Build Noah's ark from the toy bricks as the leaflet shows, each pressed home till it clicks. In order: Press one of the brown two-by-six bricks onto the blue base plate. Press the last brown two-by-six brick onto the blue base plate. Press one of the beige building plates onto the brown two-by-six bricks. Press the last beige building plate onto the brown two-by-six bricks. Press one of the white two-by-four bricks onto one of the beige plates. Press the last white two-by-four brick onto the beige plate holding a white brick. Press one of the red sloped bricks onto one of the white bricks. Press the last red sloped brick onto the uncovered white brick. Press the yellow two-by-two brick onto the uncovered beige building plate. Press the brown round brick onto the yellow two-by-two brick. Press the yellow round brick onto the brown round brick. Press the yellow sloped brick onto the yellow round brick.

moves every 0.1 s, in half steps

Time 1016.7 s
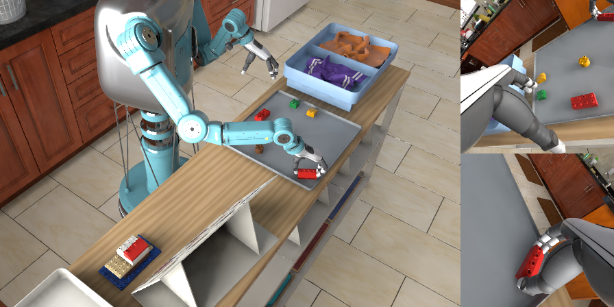C545 R577777512500600500600500498059t515511624i521585625m505585625e481729513 L536741603500600500402500520096t515512623i521394624m504394625e484746647

R498480498
R492460496
R482446491
R445448481
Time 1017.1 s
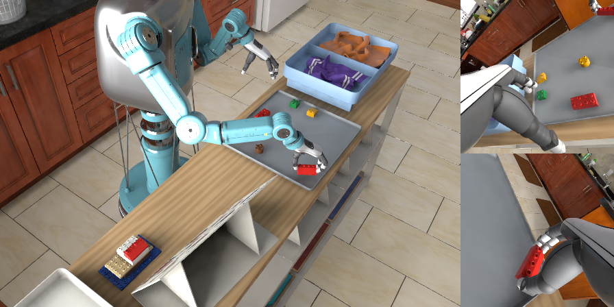C545 R575770511500600500600500498059t515511624i521585626m505585625e479729510 L536741603500600500402500520096t515512623i521394624m504394625e484746647

R408458468
R384470458
R376476452
R371480448
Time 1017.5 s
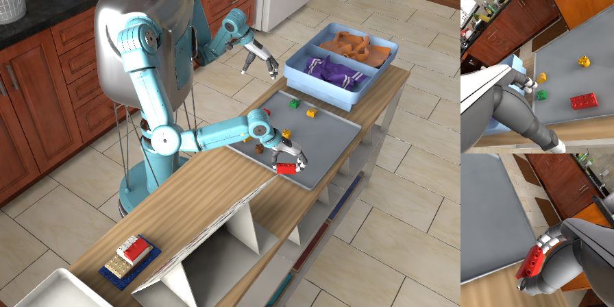C545 R553763503501600500600499498059t515511624i521585626m505585625e459732499 L536741603500600500402500520096t515512623i521394624m504394625e484746647

R369480446500502502500
R369480444502516502500
R371482444502534502500e375484484
R375486442500552502500e382496510
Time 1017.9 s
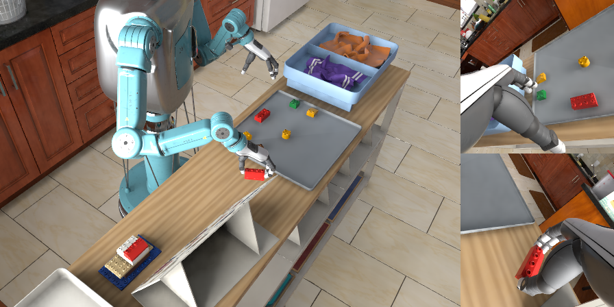C545 R526758492501600500599499487059t515511624i521585626m505585625e432728491 L536741603500600500402500520096t515512623i521394624m504394625e484746647

R379490438500564502500e393506531
R383492436500572502500
R387496435500574502500
R393496435500574502500
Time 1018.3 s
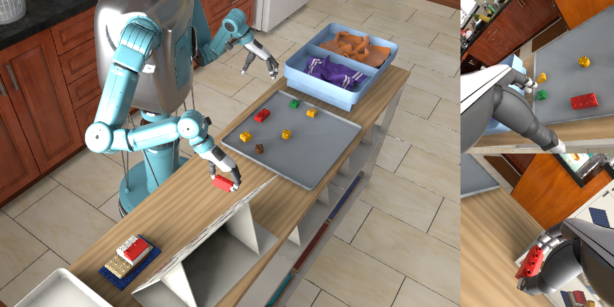C545 R502756479501600500582499442059t515511624i521585626m505585625e412730499 L536740603500600500402500520096t515512623i521394624m504394625e484746647

R399498433500576502500
R403498431500576502500
R406498428498576502500
R406500424500576502500
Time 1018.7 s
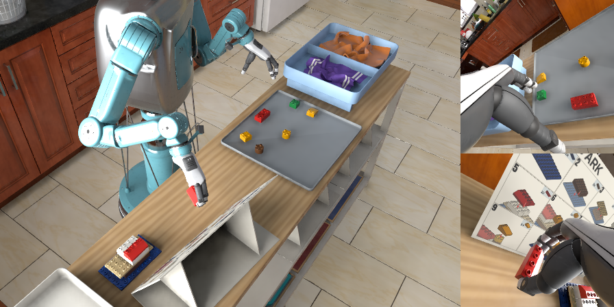C545 R482755465501600500541500409059t515511624i521585626m505585625e406734508 L536741603500600500402500520096t515512623i521394624m504394625e484746647

R406504422500574502500
R404506423500574502500
R400504421498576502500e508504496
R398504415498576502500e511498485
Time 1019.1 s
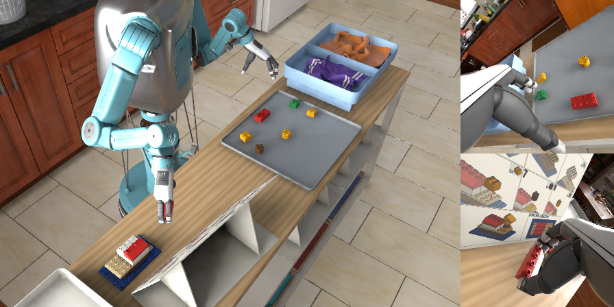C545 R462756449501600500489500401059t515511624i521585626m505585625e407736510 L536741603500600500402500520096t515512623i521394624m504394625e484746647

R398504413500572502500
R406504424500560502500
R419502440500548502500
R440502455498534502500
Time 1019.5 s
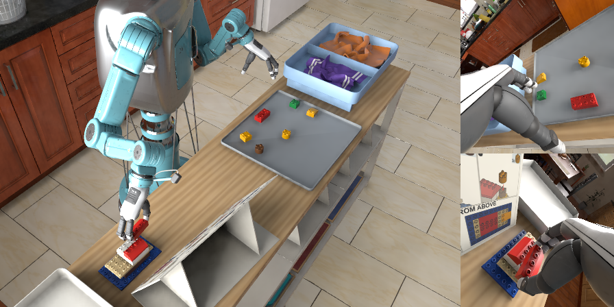C545 R443756434501600501449501414059t515511624i521585626m505585625e410734506 L536740603500600500402500520096t515512623i521394624m504394625e484746646

R458502468498522502500
R477502481498512500500
R492502492500504500500
hold
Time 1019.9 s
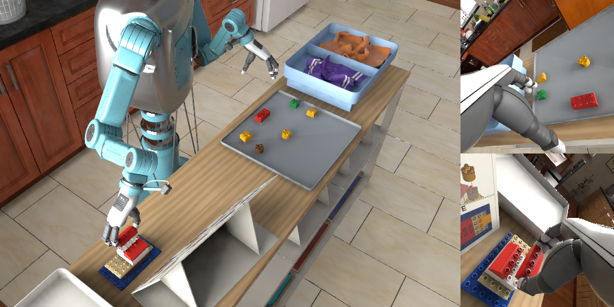C545 R438756429501600500440500420059t515511624i521585626m505585625e411733504 L536741603500600500402500520096t515512623i521394624m504394625e484746646

hold
R500508502
R500516502
R500524502498498500500
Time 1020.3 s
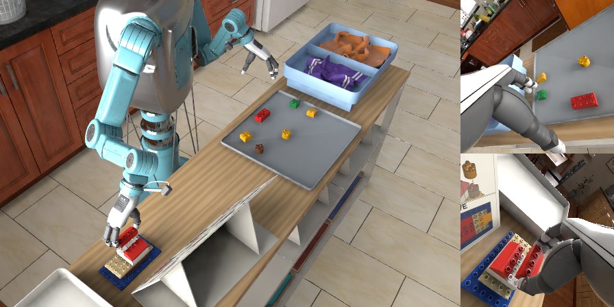C545 R438758429500600500440500420059t515511624i521585626m505585625e411734505 L536741603500600500402500520096t515512623i521394624m504394625e484746647

R502528500
R502524500
R502518498
R502514498
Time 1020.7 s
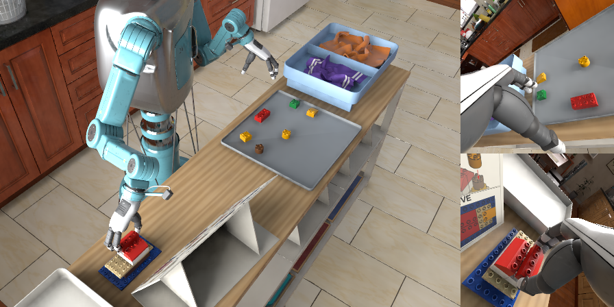C545 R438763429500600499441499419059t515511624i521585626m505585625e411735507 L536741603500600500402500520096t515512623i521394624m504394625e484746647

R504510498500500498500
R506506498
R504506498
R502506498
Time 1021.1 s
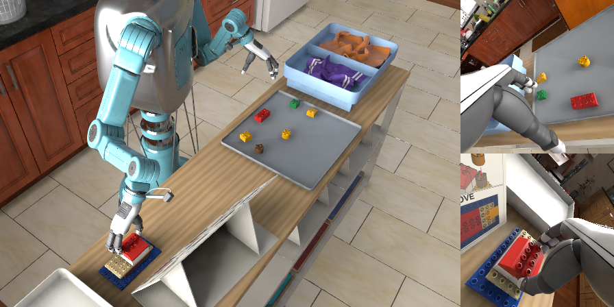C545 R439764429501600499441500419059t515511624i521585626m505585625e412736507 L536741603500600500402500520096t515512623i521394624m504394625e484746646

hold
R500506500
Re494496498
hold
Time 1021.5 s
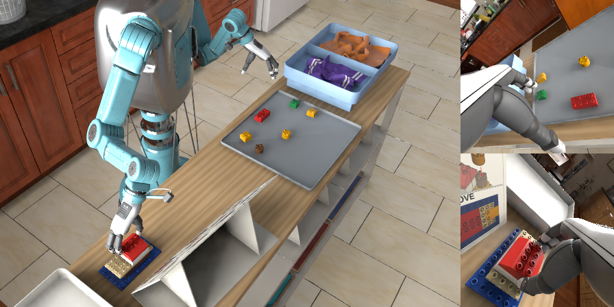C545 R439765429501600499441500419059t515511624i521585625m504585625e411735507 L536740603500600500402500520096t515512623i521394624m504394625e484746647

hold
R498504500
R496504498
R498506498
R500506498
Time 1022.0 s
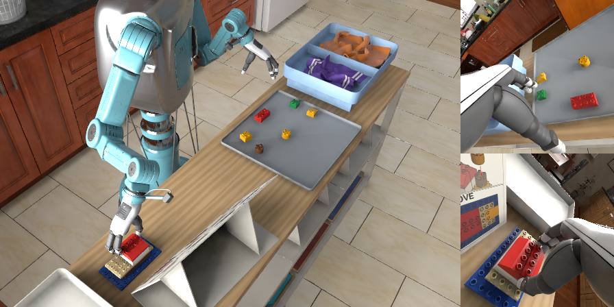C545 R439765428501600499441500419059t515511624i521584625m504585625e411735506 L536741603500600500402500520096t515512623i521394624m504394625e484746647

R502504500
hold
R500504502
R500504504
R498504502
R496504500
hold
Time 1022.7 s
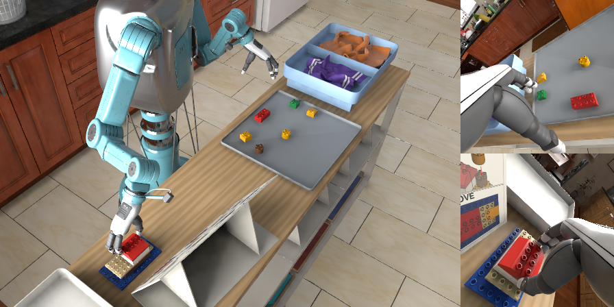C545 R439765429501600499441500419059t515511624i521584625m505585625e411735507 L536741603500600500402500520096t515512623i521394624m504394625e484746647

R498504500
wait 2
R498508500t500522497i499487499m500492500
R498510500t501531494i499481498m500489499
R498516502t501532494
R496522502t502532493i500480497m500488498
R494528504
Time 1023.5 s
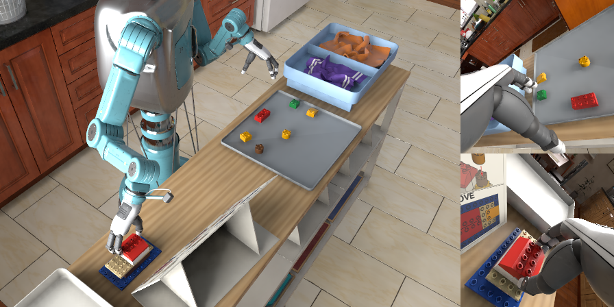C545 R439765429501600498441499419058t515511624i521584625m504584625e411735507 L536740603500600500402500520096t515512623i521394624m504394625e484746647

R494534504
R494534506
R494536506
R494536506
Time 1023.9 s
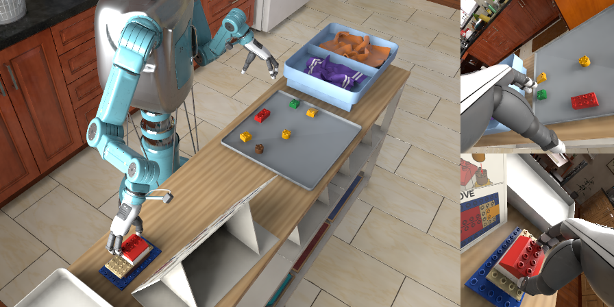C545 R439766429502600497441499419057t515511624i521584625m505584625e411736508 L536741604500600500402500520096t515512623i521394624m504394625e484746647

R494536506
hold
hold
R496522504t501517499i500490500m500494500
R498510500t499500500i500500501m500499500
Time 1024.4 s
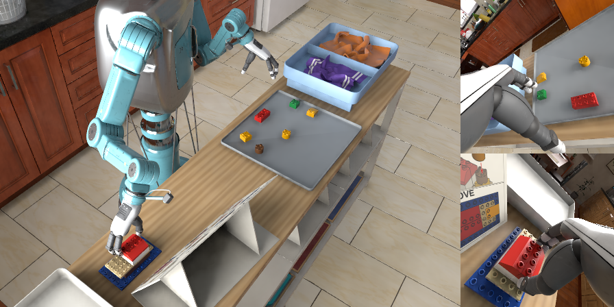C545 R439766429501600498441499419058t516511624i522584625m505584625e411736508 L536741603500600500402500520096t515512623i521394624m504394625e484746647

R500506498t500499500i500501500m500501500
R500504498t500499500i500501500m500502500
R500500500t500499500i500502500m500502500
R500498500t500498500i500503500m500503500
R500498500t500491500i500508500m500508500
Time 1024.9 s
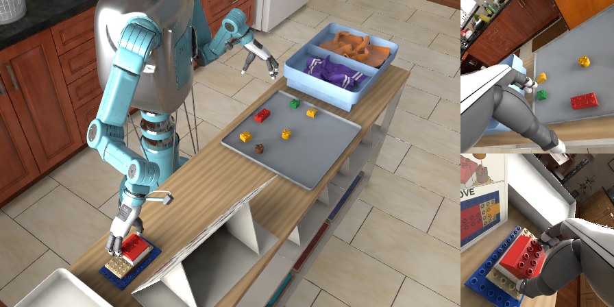C545 R439767429501600499441500419064t515508624i521587625m505587625e411736507 L536740603500600500402500520096t515512623i521394624m504394625e484746646

R500496500t500492500
R500484500t500495500i500504500m500504500
R504470502500498500500
R519458515500490500500
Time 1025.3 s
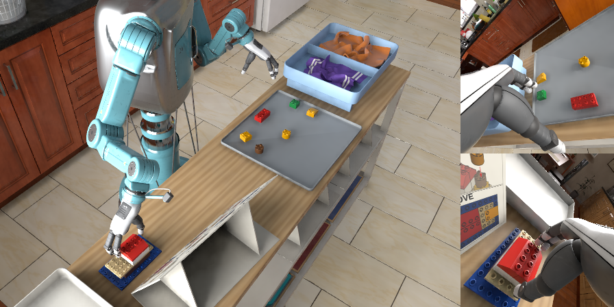C545 R439763429501600499441500419077t515501624i522593625m505593625e411735506 L536740603500600500402500520096t515512623i521394624m504394625e484746646

R540454532500478500500
R571466555500462500500e490500506
R598482573500448502500e490504510
R610494585500438502500e493506512
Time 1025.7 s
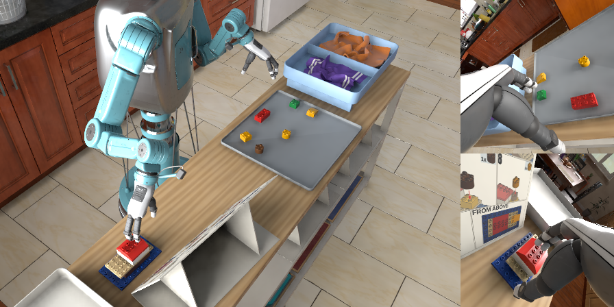C545 R453756439501600499463499407077t515501624i522593625m505593625e410735507 L536741603500600500402500520096t515512623i521394624m504394625e484746646

R612498587502434500500e496504510
R610502585502430498500e498500504
R608502585502426498500e500496496
R606504587502424500500e503494488
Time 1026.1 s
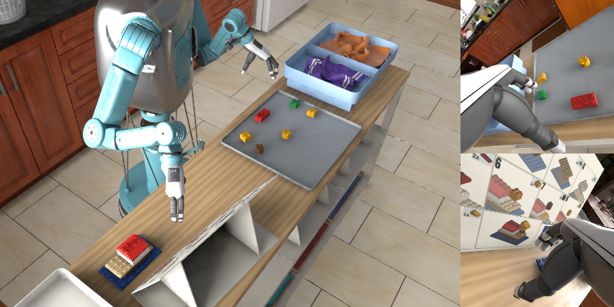C545 R475756457501600499512499401077t515501624i522593625m505593625e409735508 L536740603500600500402500520096t515512623i521394624m504394625e484746646

R605504591502424500500e509492484
R597504595502424498500e511492481
R589504598502424498500e513492477
R583506602502424498500
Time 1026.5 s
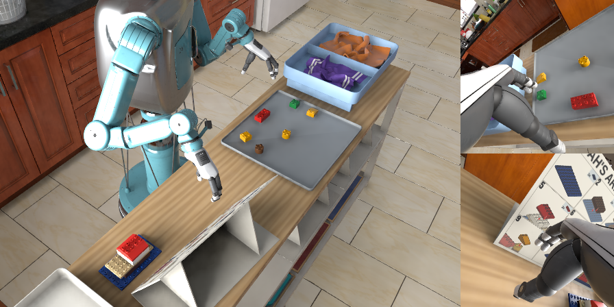C545 R495757477500600500562500421077t515501624i522593625m505593625e411734504 L536741603500600500402500520096t515512623i521394624m504394625e484746647

R579510606502424500500
R573512611500424498500
R566514613500426498500
R558516619502426500500
